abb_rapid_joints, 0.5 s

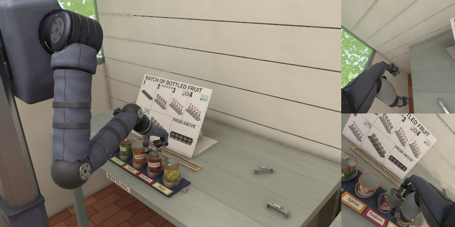R joints -25 15 -19 125 -7 -62 23, 340 -156 103, 0 2 -100, 100 7 0, 13, tips 18 27 107, 17 67 108, 6 43 74, -10 41 65, -22 40 59. L joints 72 108 -91 132 48 -53 66, 368 470 320, 0 0 -100, -91 -42 0, 69, tips 16 -5 125, 23 -88 125, 7 -89 126, -10 -40 66, -21 -39 60. Torso joints 920. Base. Camera -304 -963 700, 62 68 -40, 72 -69 -6
T_ROB_R: MoveAbsJ [-24.8,15.4,-18.5,125.2,-7.2,-61.7,22.6], vmax, fine, tool0;
T_ROB_R: g_MoveTo 12.8;
T_ROB_R: Set_thumb [17.7,27.4,106.7];
T_ROB_R: Set_index [17.2,66.9,108.0];
T_ROB_R: Set_middle [6.3,43.4,73.9];
T_ROB_R: Set_ring [-9.8,40.7,65.3];
T_ROB_R: Set_little [-21.8,39.6,58.8];
T_ROB_L: MoveAbsJ [72.5,108.5,-90.6,131.8,47.6,-52.8,65.8], vmax, fine, tool0;
T_ROB_L: g_MoveTo 68.6;
T_ROB_L: Set_thumb [15.6,-5.0,124.6];
T_ROB_L: Set_index [23.4,-88.2,125.4];
T_ROB_L: Set_middle [6.5,-89.0,125.6];
T_ROB_L: Set_ring [-10.1,-40.1,65.9];
T_ROB_L: Set_little [-21.4,-38.6,59.8];
Set_torso [919.8];
Set_base [0.0,0.0,0.0];

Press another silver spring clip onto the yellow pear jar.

T_ROB_R: MoveAbsJ [-24.5,25.0,-7.7,129.4,7.7,-63.6,20.5], vmax, fine, tool0;
T_ROB_R: g_MoveTo 15.2;
T_ROB_R: Set_thumb [16.8,25.7,106.8];
T_ROB_R: Set_index [17.2,68.5,108.0];
T_ROB_R: Set_middle [6.3,43.5,74.1];
T_ROB_R: Set_ring [-9.8,40.8,65.6];
T_ROB_R: Set_little [-20.8,38.7,59.9];
T_ROB_L: MoveAbsJ [72.5,108.4,-90.6,131.8,47.6,-52.9,65.8], vmax, fine, tool0;
T_ROB_L: g_MoveTo 68.9;
T_ROB_L: Set_thumb [15.8,-5.1,124.6];
T_ROB_L: Set_index [23.5,-88.4,125.4];
T_ROB_L: Set_middle [6.5,-89.2,125.6];
T_ROB_L: Set_ring [-10.2,-40.6,65.8];
T_ROB_L: Set_little [-21.0,-39.1,59.5];
Set_base [0.2,0.0,0.0];
